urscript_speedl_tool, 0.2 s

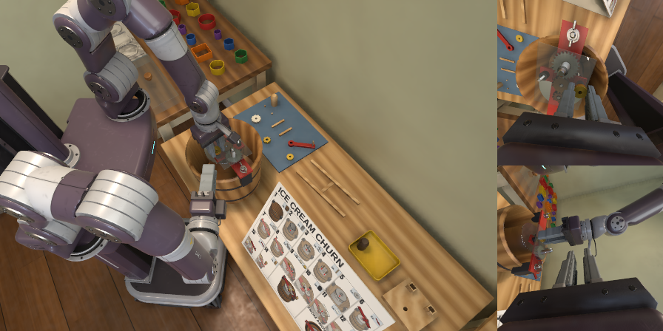R -145 691 399, 4 0 100, 0 -100 0, 17. L -155 806 543, -1 100 1, -78 0 -63, 23. Base. Camera 1078, -6 86 51, 100 8 0

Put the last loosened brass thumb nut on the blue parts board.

speedl(in_tool([0.000, 0.000, 0.000, 0.00, 0.00, 0.00]), a=5) # right
rq_move(209) # right
speedl(in_tool([0.001, -0.001, -0.019, 0.00, 0.00, 0.00]), a=5) # left
rq_move(255) # left
set_base([0.000, 0.000, 0.00])
